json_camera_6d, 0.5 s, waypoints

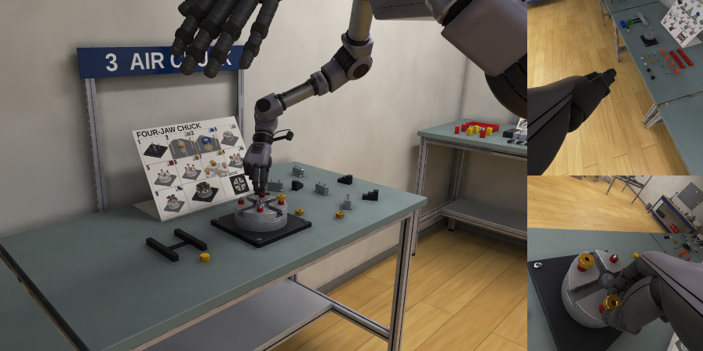R -5 36 1405, -1 95 30, -26 29 -92, 19, tips 16 29 124, 22 64 125, 5 63 125, -12 43 56, -28 40 50. L -19 -161 538, -6 68 73, 64 -54 55, 29, tips 55 -104 74, 30 -143 97, 5 -154 102, -20 -144 98, -44 -120 88. Base. Camera 1410, 1 -95 -30
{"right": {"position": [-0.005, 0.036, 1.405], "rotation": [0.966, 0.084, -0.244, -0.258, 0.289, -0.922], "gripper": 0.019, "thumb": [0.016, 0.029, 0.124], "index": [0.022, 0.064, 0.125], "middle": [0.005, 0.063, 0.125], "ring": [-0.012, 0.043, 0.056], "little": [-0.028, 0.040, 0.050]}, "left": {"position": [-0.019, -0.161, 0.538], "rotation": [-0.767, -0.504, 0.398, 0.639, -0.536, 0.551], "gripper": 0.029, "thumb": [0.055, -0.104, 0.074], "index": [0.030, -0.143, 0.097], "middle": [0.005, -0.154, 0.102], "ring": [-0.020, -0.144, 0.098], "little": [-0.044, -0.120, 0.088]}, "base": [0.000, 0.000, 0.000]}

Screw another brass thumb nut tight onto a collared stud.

{"right": {"position": [-0.005, 0.039, 1.404], "rotation": [0.550, 0.256, -0.795, -0.835, 0.159, -0.526], "gripper": 0.005, "thumb": [0.017, 0.049, 0.117], "index": [0.021, 0.052, 0.122], "middle": [0.005, 0.053, 0.121], "ring": [-0.012, 0.042, 0.056], "little": [-0.027, 0.040, 0.051]}, "left": {"position": [-0.018, -0.160, 0.538], "rotation": [-0.767, -0.503, 0.399, 0.639, -0.536, 0.552], "gripper": 0.029, "thumb": [0.055, -0.104, 0.074], "index": [0.031, -0.143, 0.097], "middle": [0.005, -0.153, 0.102], "ring": [-0.020, -0.144, 0.098], "little": [-0.045, -0.122, 0.086]}, "base": [0.000, 0.000, 0.000]}
